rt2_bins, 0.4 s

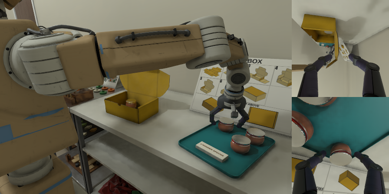R 574 -438 835, 31 13 -94, -38 92 0, 75, tips 0 -46 146, 0 45 146. L 563 215 1015, 15 -85 -51, 98 21 -6, 43, tips 0 30 146, 0 -30 147. Base. Camera -102 -608 1178, 71 62 -33, 65 -76 -3

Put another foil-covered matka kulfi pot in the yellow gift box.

0 128 128 128 128 128 128 246 128 151 123 128 96 119 128 128 128 128 128 128 168 128 128 128 128 128 128 128 128 128
